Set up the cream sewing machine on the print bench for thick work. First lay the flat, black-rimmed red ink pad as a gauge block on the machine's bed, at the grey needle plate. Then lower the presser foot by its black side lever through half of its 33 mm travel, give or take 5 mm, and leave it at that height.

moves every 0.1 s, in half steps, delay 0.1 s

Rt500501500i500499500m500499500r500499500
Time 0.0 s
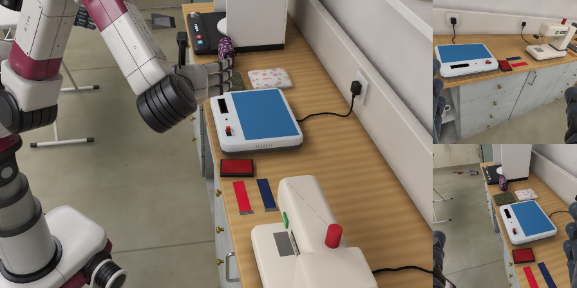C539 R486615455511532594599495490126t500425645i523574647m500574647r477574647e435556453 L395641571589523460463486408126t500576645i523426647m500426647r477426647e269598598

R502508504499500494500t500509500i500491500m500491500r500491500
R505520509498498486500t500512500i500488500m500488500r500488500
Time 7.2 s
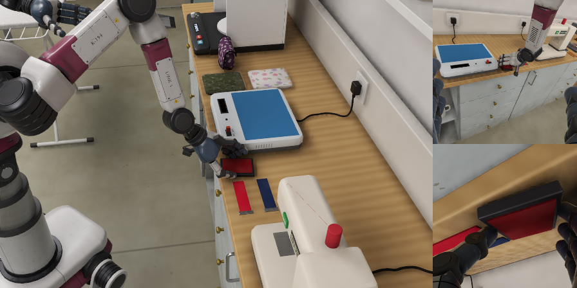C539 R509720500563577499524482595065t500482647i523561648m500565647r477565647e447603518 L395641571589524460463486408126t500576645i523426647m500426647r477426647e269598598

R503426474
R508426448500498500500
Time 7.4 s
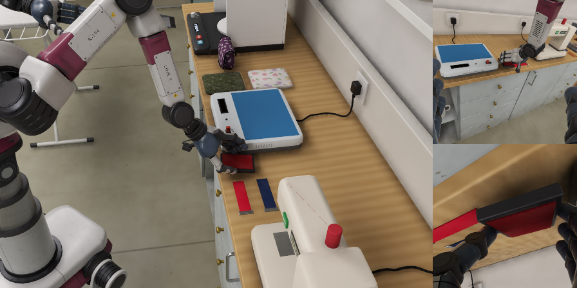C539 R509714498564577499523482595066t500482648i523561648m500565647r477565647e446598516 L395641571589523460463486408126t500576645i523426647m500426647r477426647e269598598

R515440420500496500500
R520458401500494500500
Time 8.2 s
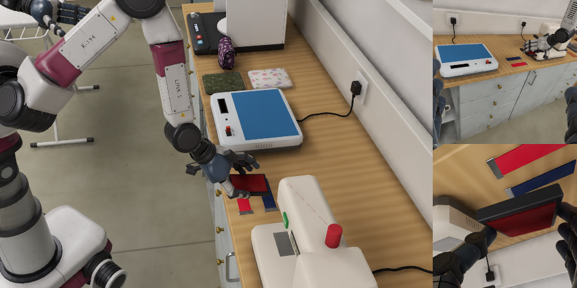C539 R516701457563578505515482597066t500482648i523561648m500565647r477565647e462580475 L395641571589523460463486408126t500576645i523426647m500426647r477426647e269598598

R515506387500494500500
R515510387500494500500
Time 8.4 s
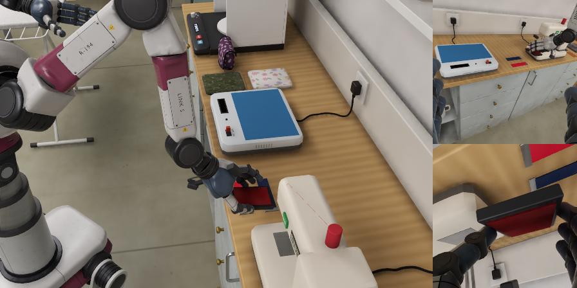C539 R517701446563577506513482598066t500482648i523561648m500565647r477565647e465580464 L395641571589523460463486408126t500576645i523426647m500426647r477426647e269598598

R514514392498494499500
R511516402
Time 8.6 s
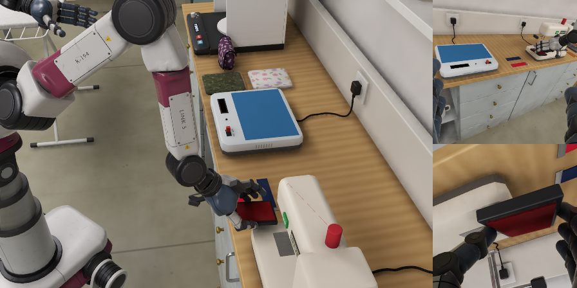C539 R518702437563578508511482598066t500482648i523561648m500565647r477565647e466581452 L395641571589523460463486408126t500576645i523426647m500426647r477426647e269598598

R510516416e510526442
R510514439e512526471
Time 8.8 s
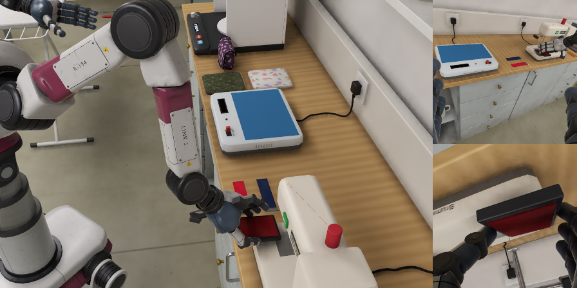C539 R520705424563577508509482598066t500482648i523561648m500565647r477565647e467584443 L395641571589523460463486408126t500576645i523426647m500426647r477426647e269598598

R509512459500500500500e513524490
R506506479e508514496
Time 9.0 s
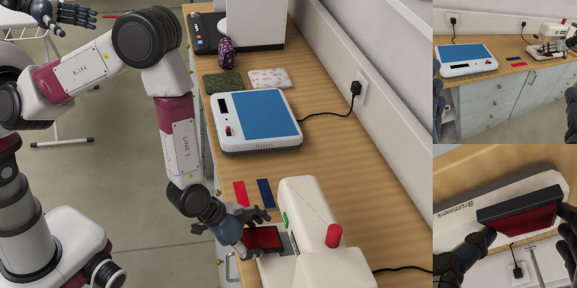C539 R521706418563577508509482598066t500482648i523561648m500565647r477565647e469587439 L395641571589523460463486408126t500576645i523426647m500426647r477426647e269598598

R502502494e503504500
hold
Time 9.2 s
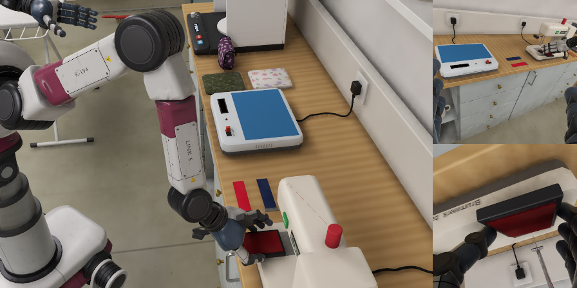C539 R521707416563577509509482598066t500482648i523561648m500565647r477565647e469588438 L395641571589524460463486408126t500576645i523426647m500426647r477426647e269598598

hold
hold
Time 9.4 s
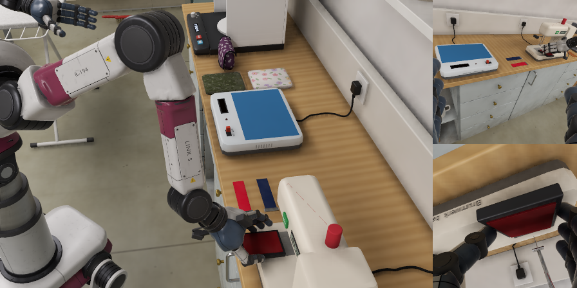C539 R521707416563577508509482598066t500482648i523561648m500565647r477565647e470588439 L395641571589523460463486408126t500576645i523426647m500426647r477426647e269598598

hold
R503504505497502490500
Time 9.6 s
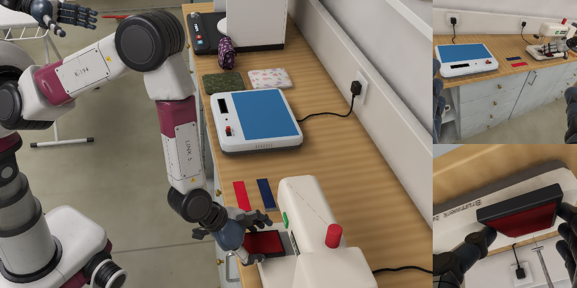C539 R521707416563577508509482598066t500482648i523561648m500565647r477565647e470588439 L395641571589524460463486408126t500576645i523426647m500426647r477426647e269598598

R510508510494504482500
R520508510494504485500
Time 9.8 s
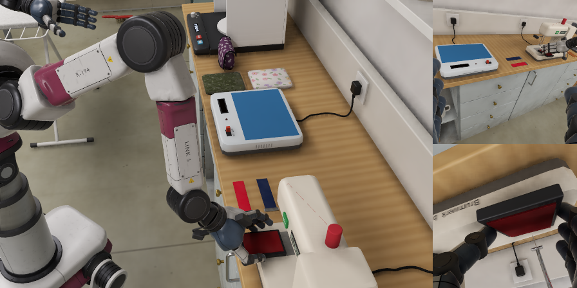C539 R522707417566575507509483598066t500482648i523561648m500565647r477565647e470589440 L395641571589523460463486408126t500576645i523426647m500426647r477426647e269598598

R531504509496502492500
R536502506
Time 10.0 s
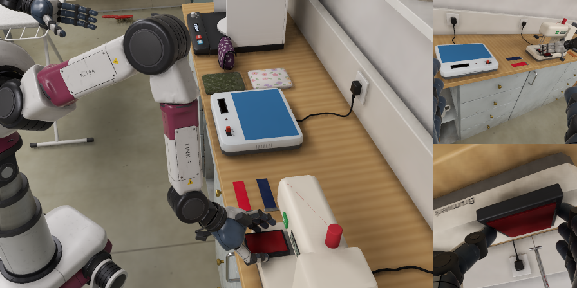C539 R523708418569572504510485598066t500482648i523561648m500565647r477565647e472592442 L395641571589524460463486408126t500576645i523426647m500426647r477426647e269598598

R536500506
R536500506
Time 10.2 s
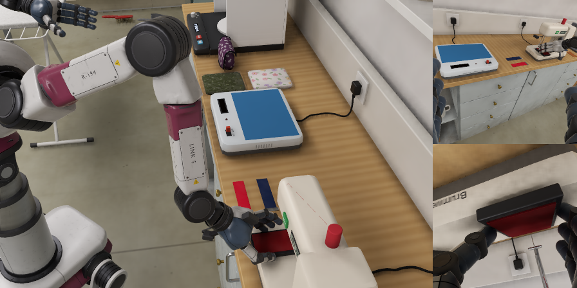C539 R528708418570571504510485598066t500482648i523561648m500565647r477565647e473593442 L395641571589524460463486408126t500576645i523426647m500426647r477426647e269598598

R533498506
R526498505
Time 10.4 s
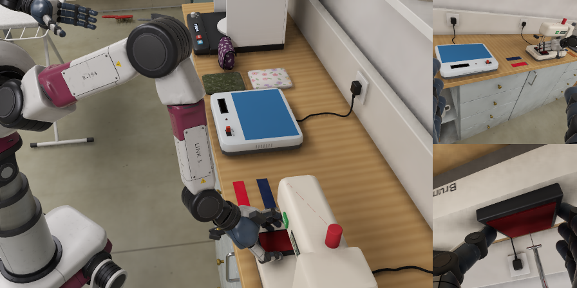C539 R532708419570571504510485598066t500482648i523561648m500565647r477565647e473593442 L395641571589524460463486408126t500576645i523426647m500426647r477426647e269598598

R518500504
R509500502
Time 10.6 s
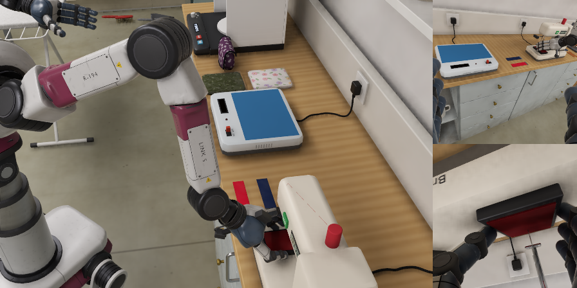C539 R534708419570571504509485598066t500482648i523561648m500565647r477565647e473594442 L395641571589524460463486408126t500576645i523426647m500426647r477426647e269598598

hold
hold
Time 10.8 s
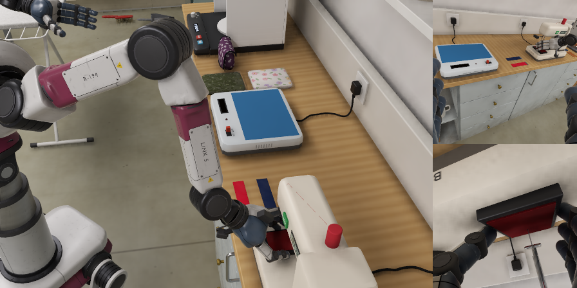C539 R535708420570571504509485598066t500482648i523561648m500565647r477565647e473594442 L395641571589524460463486408126t500576645i523426647m500426647r477426647e269598598

hold
Rt500505499i500490502
R498498499t500500499i500500501
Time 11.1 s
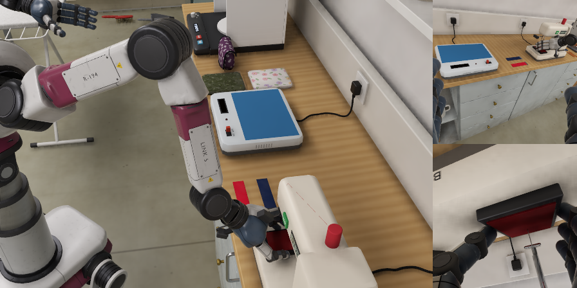C539 R535708420570571504509485598066t500482648i523561648m500565647r477565647e473594442 L395641571589523460463486408126t500576645i523426647m500426647r477426647e269598598

Rt500499500i500502500m500502500r500502500
R496496499t500497499i500502500m500503500r500503500
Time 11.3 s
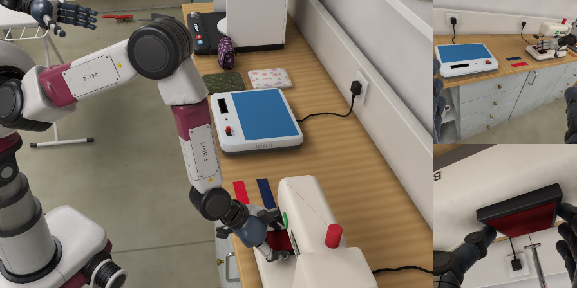C539 R535708420570571504509485598066t500481648i523561648m500565647r477565647e473594442 L395641571589523460463486408126t500576645i523426647m500426647r477426647e269598598

R487492500t500496500i500503500m500505500r500505500
R477486500t500490499i500508500m500506500r500506500
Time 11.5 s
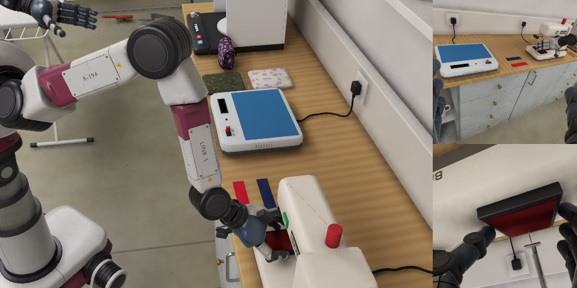C539 R535708420570571504509485598069t500480648i523563648m500567647r477567647e473594442 L395641571589523460463486408126t500576645i523426647m500426647r477426647e269598598

R465482503t500477498i500508499
R453478511t500464497i500506499e484472513
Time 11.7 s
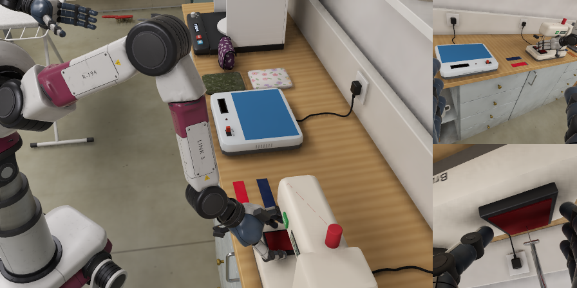C539 R533706420570571504510485598076t500477647i523567648m500571647r477571647e472592443 L395641571589524460463486408126t500576645i523426647m500426647r477426647e269598598

R446470526499498502500t500462498i500503499m500501500r500501500e479460524
R447462542498496506500
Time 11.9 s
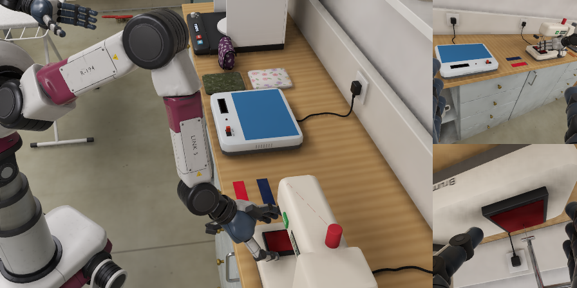C539 R528704421570571504510485598094t500462647i523571647m500573647r477573647e471589444 L395641571589523460463486408126t500576645i523426647m500426647r477426647e269598598

R453456557497496510500i500502500
R461454569497494513500
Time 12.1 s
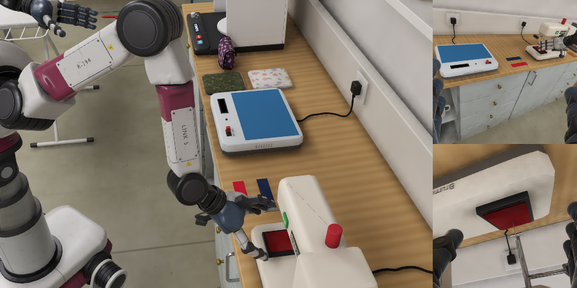C539 R523701424570572504509486599112t500444646i523572647m500574647r477574647e468584448 L395641571589524460463486408126t500576645i523426647m500426647r477426647e269598598

R471450576498492516500i500501500
R481448579496492518500t500499500
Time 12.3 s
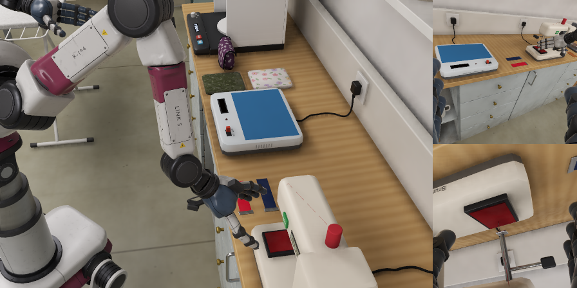C539 R519697430567574504508487599120t500436645i523574647m500574647r477574647e464578455 L395641571589523460463486408126t500576645i523426647m500426647r477426647e269598598

R489450575498492516500
R497454569499492514500
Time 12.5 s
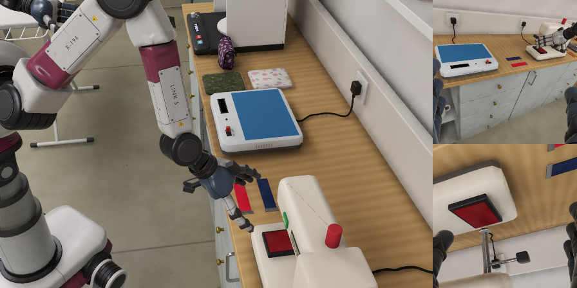C539 R515690440561579505505489599122t500434645i523574647m500574647r477574647e457571459 L395641571589523460463486408126t500576645i523426647m500426647r477426647e269598598

R501460557499494512500i500498500
R504464544498494509500i500496500m500498500r500498500
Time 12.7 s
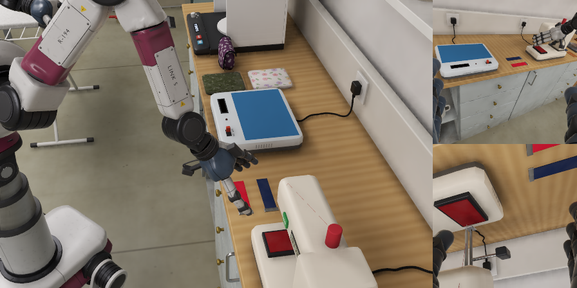C539 R515686446558581506504490599122t500434645i523574647m500574647r477574647e451566460 L395641571589523460463486408126t500576645i523426647m500426647r477426647e269598598

R504472534499496507500i500495500m500496500r500496500
R504480524501498506500i500494500m500494500r500494500
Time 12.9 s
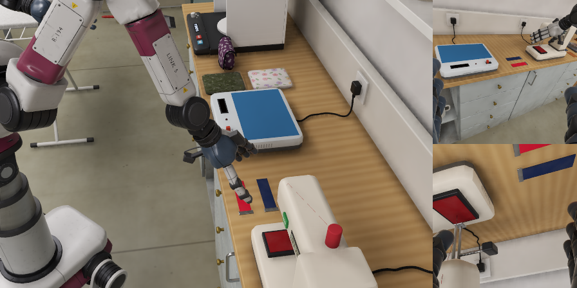C539 R515681452554584507501491600122t500434645i523572647m500574647r477574647e447563458 L395641571589523460463486408126t500576645i523426647m500426647r477426647e269598598

R503490512500498503500i500494500m500494500r500494500
Rm500494500r500494500
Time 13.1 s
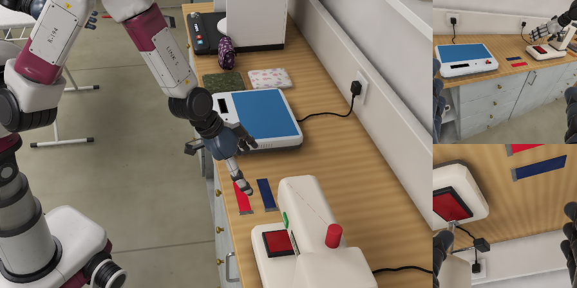C539 R515679455552585507501491600118t500434645i523568647m500570647r477570647e445561455 L395641571589523460463486408126t500576645i523426647m500426647r477426647e269598598

Ri500498499
hold
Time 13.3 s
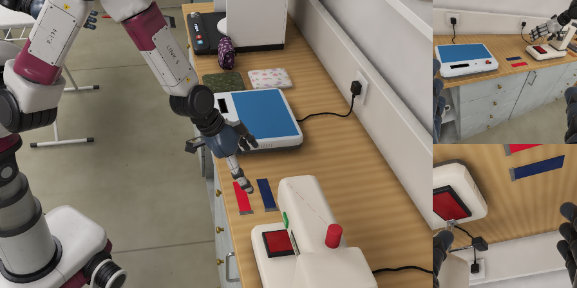C539 R516679456552585507500491600113t500434645i523564647m500565647r477565647e444561454 L395641571589523460463486408126t500576645i523426647m500426647r477426647e269598598

hold
R513500503
R528500504
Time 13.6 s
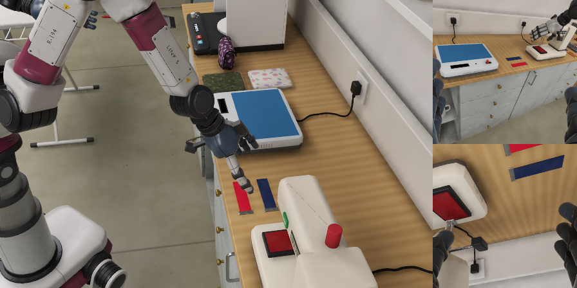C539 R516679456552585508500491600111t500434645i523564647m500564647r477564647e444561454 L395641571589523460463486408126t500576645i523426647m500426647r477426647e269598598

R539500505
R549498506
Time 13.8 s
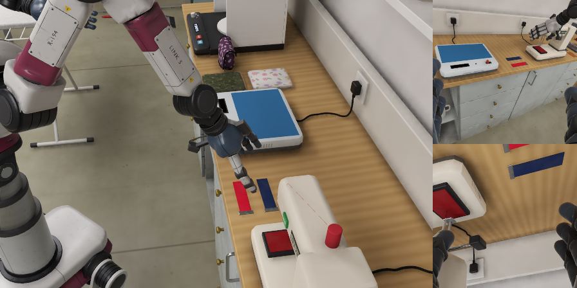C539 R518679456552585508500491600111t500435645i523564646m500564647r477564647e446562453 L395641571589523460463486408126t500576645i523426647m500426647r477426647e269598598

R557498509
R561498510
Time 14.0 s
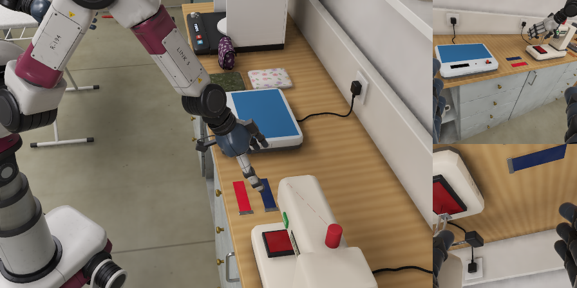C539 R523679457552585508500491600111t500435645i523564646m500564647r477564647e448563450 L395641571589523460463486408126t500576645i523426647m500426647r477426647e269598598

R561498510500500500500
R558500507
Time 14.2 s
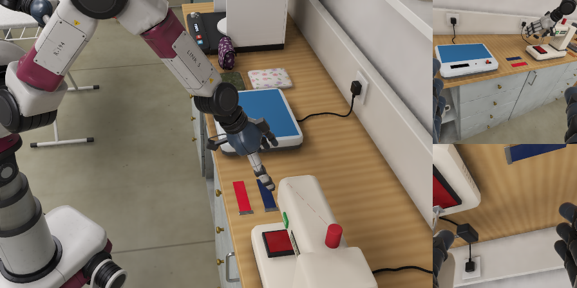C539 R530678458551585508500491600111t500435645i523564646m500564647r477564647e451566446 L395641571589523460463486408126t500576645i523426647m500426647r477426647e269598598

R546506506
R532512505
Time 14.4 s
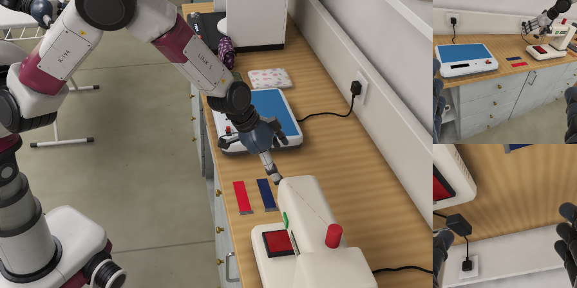C539 R534678458551586507500491600111t500435645i523564646m500564647r477564647e454569442 L395641571589523460463486408126t500576645i523426647m500426647r477426647e269598598

R518516504
R506516502
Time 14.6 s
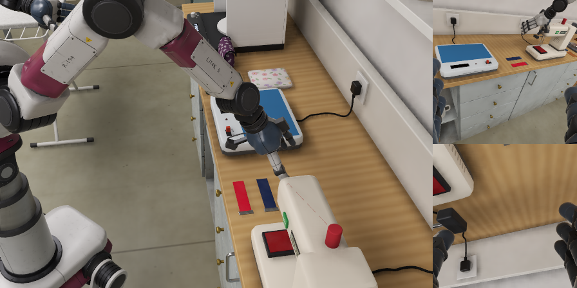C539 R540680459551586507501491600111t500435645i523564646m500564647r477564647e457572441 L395641571589524460463486408126t500576645i523426647m500426647r477426647e269598598

R500514500
R498512499
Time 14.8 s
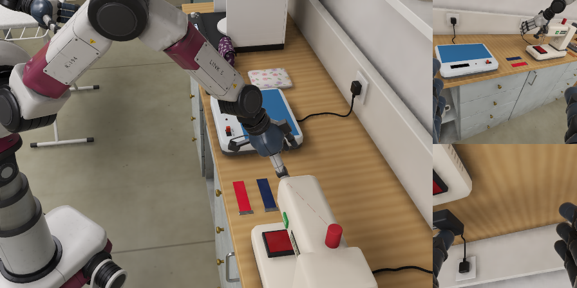C539 R541681459551585507500491600111t500434645i523564646m500564647r477564647e458573442 L395641571589524460463486408126t500576645i523426647m500426647r477426647e269598598

R498516499
R498518499
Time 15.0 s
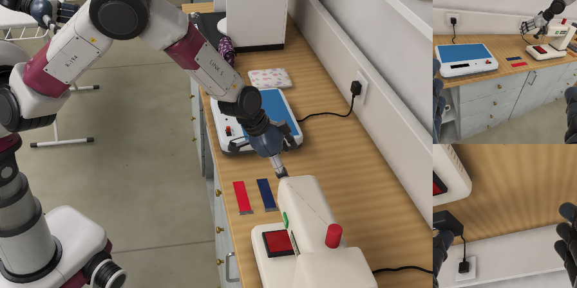C539 R540682459552585507500491600112t500434645i523564646m500564647r477564647e459573443 L395641571589523460463486408126t500576645i523426647m500426647r477426647e269598598

R498516499
R498512499
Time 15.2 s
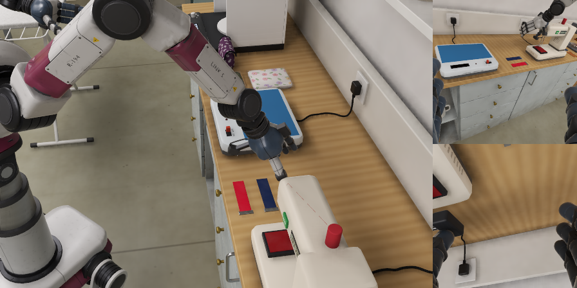C539 R540684459552585507500491600112t500434645i523564646m500564647r477564647e459574445 L395641571589524460463486408126t500576645i523426647m500426647r477426647e269598598

hold
hold
